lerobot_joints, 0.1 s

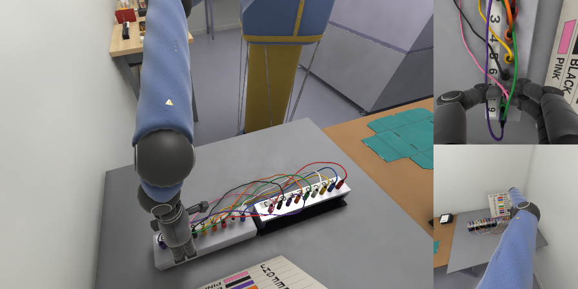R joints 87 14 -117 37 -70 20 88, 1035 -265 72, 0 -1 -100, 88 48 0, 0, tips 0 -16 157, 15 4 159, -15 6 159. Torso joints 799. Base. Camera 1189 -111 652, -66 -16 -73, -18 98 -5
{"j1.pos": 86.7, "j2.pos": 13.9, "j3.pos": -117.3, "j4.pos": 36.6, "j5.pos": -69.7, "j6.pos": 19.6, "j7.pos": 88.3, "grip.pos": 0, "thumb_x.pos": 0.0, "thumb_y.pos": -16.4, "thumb_z.pos": 157.0, "index_x.pos": 15.2, "index_y.pos": 4.1, "index_z.pos": 158.7, "middle_x.pos": -15.2, "middle_y.pos": 5.7, "middle_z.pos": 159.2, "t1.pos": 798.5, "forward.pos": 0.0, "left.pos": 0.0, "turn_left.pos": 0.0}

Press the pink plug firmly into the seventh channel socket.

{"j1.pos": 86.7, "j2.pos": 14.0, "j3.pos": -117.3, "j4.pos": 36.7, "j5.pos": -69.7, "j6.pos": 19.6, "j7.pos": 88.4, "grip.pos": 14, "thumb_x.pos": 0.0, "thumb_y.pos": -27.3, "thumb_z.pos": 159.4, "index_x.pos": 15.2, "index_y.pos": 20.4, "index_z.pos": 159.6, "middle_x.pos": -15.2, "middle_y.pos": 21.9, "middle_z.pos": 159.7, "t1.pos": 798.2, "forward.pos": 0.1, "left.pos": -0.1, "turn_left.pos": 0.0}
